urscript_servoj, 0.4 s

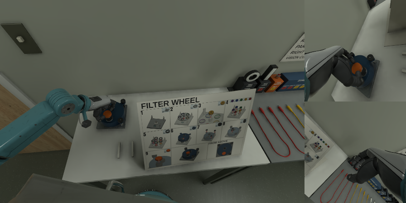R joints 40 57 5 99 71 -98 -11, 467 -438 344, 0 0 -100, 92 39 0, 34, tips 15 22 125, 24 72 125, 6 71 125. L joints 5 48 -17 118 42 -59 9, 420 273 90, 2 -2 -100, -91 41 -3, 19, tips 17 -22 107, 17 -68 108, 6 -45 63. Torso joints 371. Base. Head 10 52. Camera 121 14 620, 60 11 -79, 18 -98 0
servoj([0.6920, 0.9887, 0.0899, 1.7353, 1.2425, -1.7115, -0.1950]) # right
rq_move(163) # right
set_thumb([0.015, 0.022, 0.125]) # right
set_index([0.024, 0.072, 0.125]) # right
set_middle([0.006, 0.071, 0.125]) # right
servoj([0.0925, 0.8462, -0.2908, 2.0595, 0.7281, -1.0371, 0.1515]) # left
rq_move(205) # left
set_thumb([0.017, -0.022, 0.107]) # left
set_index([0.017, -0.068, 0.108]) # left
set_middle([0.006, -0.045, 0.063]) # left
set_torso([0.371])
set_base([0.000, 0.000, 0.0000])
set_head([0.1806, 0.9093])

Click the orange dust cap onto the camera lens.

set_thumb([0.015, 0.022, 0.124]) # right
servoj([0.0923, 0.8439, -0.2920, 2.0570, 0.7259, -1.0336, 0.1508]) # left
rq_move(186) # left
set_thumb([0.016, -0.015, 0.108]) # left
set_index([0.016, -0.075, 0.108]) # left
set_middle([0.006, -0.044, 0.065]) # left
set_base([0.000, 0.000, -0.0002])
